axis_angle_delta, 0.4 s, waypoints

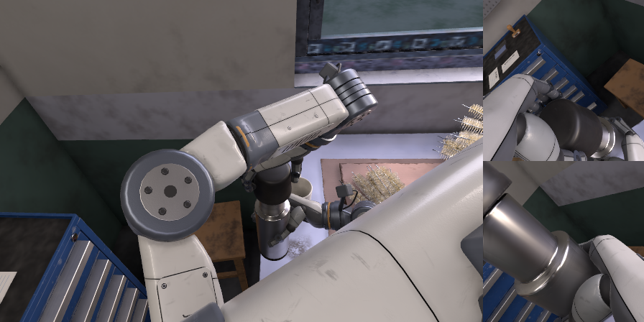R 363 -103 207, 26 94 -24, 95 -29 -9, 53, tips -1 6 123, 22 73 124, 5 76 126, -12 83 122, -26 91 107. L 352 -128 374, 1 -1 -100, -78 -63 0, 65, tips 16 -6 125, 20 -86 125, 3 -86 125, -13 -79 122, -28 -81 110. Camera 80 116 830, 56 -37 -74, -64 -76 -10

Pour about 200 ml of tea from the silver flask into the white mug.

right position: 0.7 -4.7 0.8; rotation: -0.30 0.35 0.88 2.3; gripper: 3.9; thumb: 0.7 4.0 -0.2; index: -0.1 -2.2 -0.5; middle: 0.0 -1.2 -0.4; ring: 0.0 -0.5 0.0; little: 0.0 -0.6 0.2
left position: -0.6 1.8 2.2; rotation: 0.03 0.01 -1.00 12.6; gripper: 5.1; thumb: 0.2 -4.8 -1.2; index: -0.1 3.0 -0.5; middle: 0.1 1.8 -0.4; ring: 0.1 0.4 0.0; little: 0.0 0.0 0.0
